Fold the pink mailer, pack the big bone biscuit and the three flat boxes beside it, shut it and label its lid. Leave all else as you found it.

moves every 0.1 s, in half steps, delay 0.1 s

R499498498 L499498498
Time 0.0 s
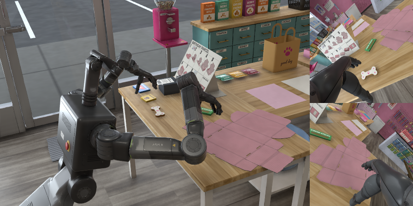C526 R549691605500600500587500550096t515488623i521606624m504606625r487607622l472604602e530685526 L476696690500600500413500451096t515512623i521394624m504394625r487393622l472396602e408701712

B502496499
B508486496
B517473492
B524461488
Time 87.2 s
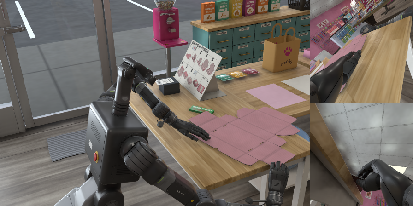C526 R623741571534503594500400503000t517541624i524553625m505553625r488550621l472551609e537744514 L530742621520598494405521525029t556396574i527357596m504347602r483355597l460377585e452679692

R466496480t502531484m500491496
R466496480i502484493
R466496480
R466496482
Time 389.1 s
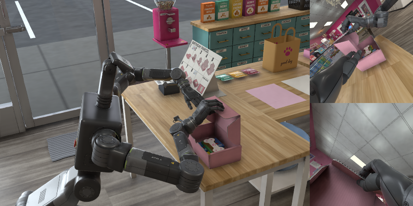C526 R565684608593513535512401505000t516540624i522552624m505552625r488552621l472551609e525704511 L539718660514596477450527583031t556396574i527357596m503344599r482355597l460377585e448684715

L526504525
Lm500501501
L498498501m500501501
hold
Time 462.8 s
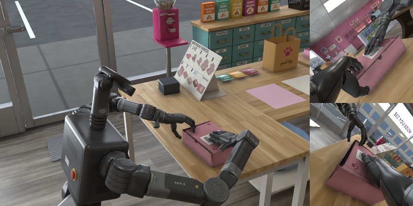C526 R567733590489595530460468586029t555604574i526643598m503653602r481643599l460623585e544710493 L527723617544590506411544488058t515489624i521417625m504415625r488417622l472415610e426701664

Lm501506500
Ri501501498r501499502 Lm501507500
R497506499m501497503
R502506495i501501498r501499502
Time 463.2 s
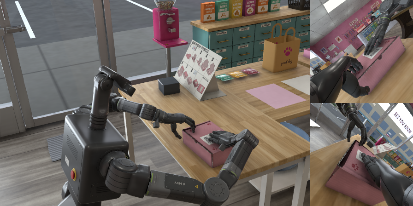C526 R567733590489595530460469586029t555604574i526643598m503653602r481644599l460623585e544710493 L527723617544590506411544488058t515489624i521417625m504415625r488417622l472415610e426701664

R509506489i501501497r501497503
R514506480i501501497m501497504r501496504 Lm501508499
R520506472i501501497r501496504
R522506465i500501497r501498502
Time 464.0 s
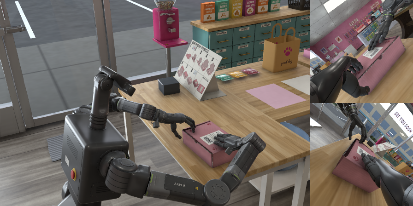C526 R573733581489595528459470586031t555604574i527644596m505655601r483645597l460623585e545710489 L527723617544590506411544488058t515489624i521417625m505416625r488417622l472415610e426701665

R494504477i500500501
R484504478i500502500m500494506
R476506479i500500502m500494507r500498502
R469506477i500498503 L497506499m499506500
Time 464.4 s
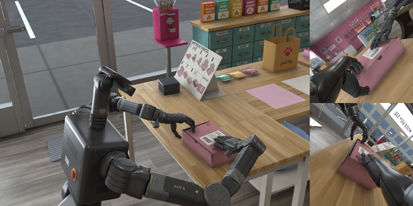C526 R571733577489595528460470586031t555604574i527646594m503654601r482645597l460623585e544711485 L527723617544590506411544488056t515489624i521417625m505419625r488417622l472415610e426701664

R468506479m502494507 Lm499505500
R468506481m503494507r501498502
R469506485m504494507
R472506493 Lm500504500
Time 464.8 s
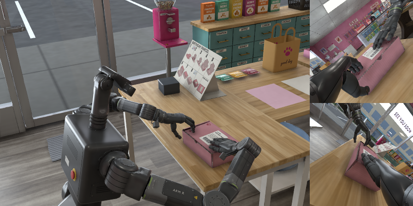C526 R565733573489595529460470587030t555604574i527644597m502654601r482644598l460623585e543713478 L527723616544590506411544489056t515489624i521417625m504419625r488417622l472415610e426701664

R475506500m505494507
R477508512m505494506
R477508520m504495506r501498502 Lm500503501
R478508527m503495505
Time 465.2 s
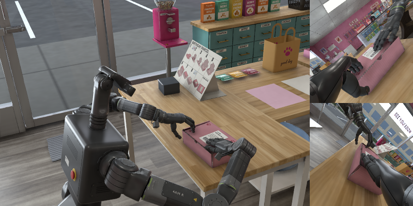C526 R561733574489595529461469587030t555604574i527643597m505654602r482644598l460623585e542714476 L527723616544590506411544489056t515489624i521417625m504419625r488417622l472415610e426701664

R479508531 Lm500502501
R480508528r501498502
R481508526m500494506
R483508519 Lm500501500
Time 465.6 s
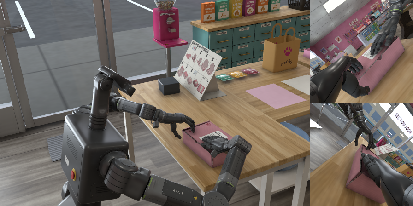C526 R557733580489595529460469586030t555604574i527643597m507653602r483644598l460623585e542715480 L527723616544590506411544489056t515489624i521417625m504419625r488417622l472415610e426701664

R484508516m499494506
hold
Rm499495505
Lm500501500
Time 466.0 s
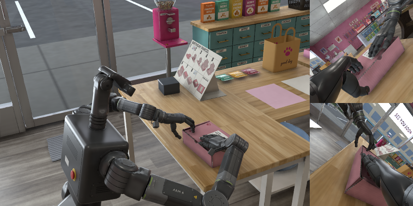C526 R556733582489595530460469586029t555604574i527643597m505653602r483643598l460623585e542715482 L527723616544590506411544488057t515489624i521417625m504418625r488417622l472415610e426701664

Rm499495506r500499502
Lm500500501
R496504499m499495506r500499501 L500502500
R496496501r499500500 L500494500
R496486501m499495505r500501500 L500484500
R498474501 L500470500m500499500
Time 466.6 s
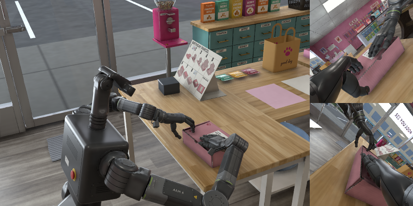C526 R555733582489595529460469586029t555604574i527643597m505652603r482644599l460623585e542715482 L527723617543590506411543488057t515489624i521417625m504418626r488417622l472415610e426701665

R499458498496502499500r500501499 L497456499
R499444496496504499500m500501499 L497448499
R501438489496506499500m500504496 L493442505t500505500i500495500m500494499r500495500l500495499
R505436479494508500500m500505495 L487440513m500494500
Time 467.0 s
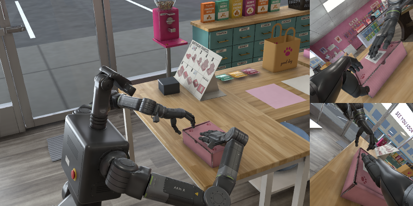C526 R555726582489596527461471587027t555604574i527643597m504649607r482645598l460623585e544711483 L527715617543590506411543488057t515489624i521417625m504417626r488417622l472415610e428697665

R509440470494510500500 L481444519
R507442466494514500500 L477450525t500508500i500493500m500493500r500493500l500494498e469468509
R508450463494518500500 L473456526499502503500t500505500i500496500m500496500r500496500l500497499
R510454461496520499500e502468463 L472460529t500509500i500492500m500492500r500491500l500494498
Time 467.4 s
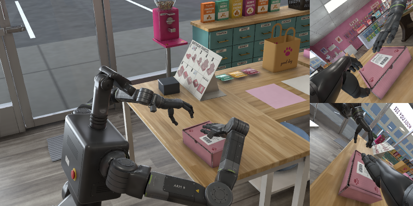C526 R557713577491597523468475591030t555604574i527643597m504653602r482645597l460623585e546704480 L524704621543590506410543488069t515495624i521411625m504411626r488411622l472409608e424691666

R510460456497522499500 L472464531499502504500t500511500i500492501m500489500r500490500l500491496
R511460452497522499500 L474466534499504504500t501513499i500487499m500487500r500486500l500490495
R512462449496522499500 L473466537499504504500
R511464447495522498500 L469470540499502504500r500495499
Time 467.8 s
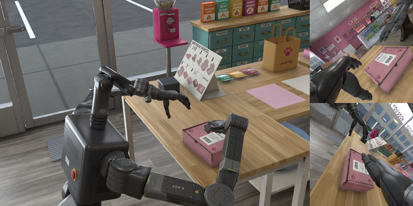C526 R560705568496598522482478596030t555604574i527643597m504653602r482645597l460623585e545698471 L518696627540591504409540490095t515508624i521399626m504398626r488398622l472399604e416686667

R513468445495520498500 L468472543499502504500t500501500
R514472442496520499500 L469476545499504504500
R513480451496516501500 L471484538
R510484461497514499500 L477490531
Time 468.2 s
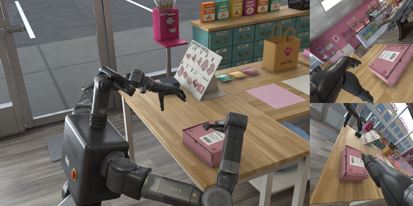C526 R563698557500598519496481598030t555604574i527643597m504653602r482645597l460623585e543694462 L512691636538593503408538492096t515513623i521395624m504394626r488393621l472396602e406684667

R504490475 L483496519501500502500
R502494487500504500500
L496498501
hold
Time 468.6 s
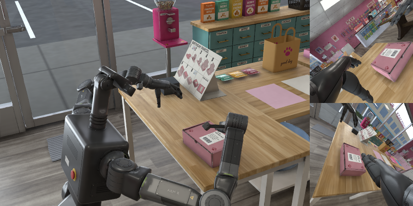C526 R564696551501598518503482598030t555604574i527643597m504653602r482645597l460623585e542693457 L508690640537593503407537492096t515512623i521395624m504394626r488393621l472396602e401684667

hold
L499498498
hold
hold
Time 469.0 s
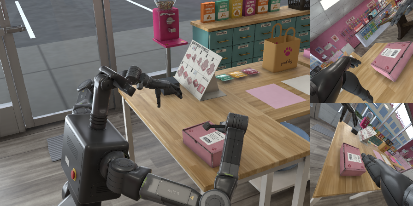C526 R565696551501598518503482598030t555604574i527643597m504653602r482645597l460623585e542693457 L508690640536593503407537492096t515512623i521395624m504394626r488393621l472396602e401684667

hold
hold
hold
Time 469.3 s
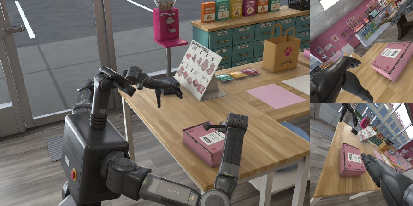C526 R565696551501598518503482598030t555604574i527643597m504653602r482645597l460623585e542693457 L508690640536593503407537492096t515512623i521395624m504394626r488393621l472396602e401684667

hold
hold
hold
hold
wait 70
done
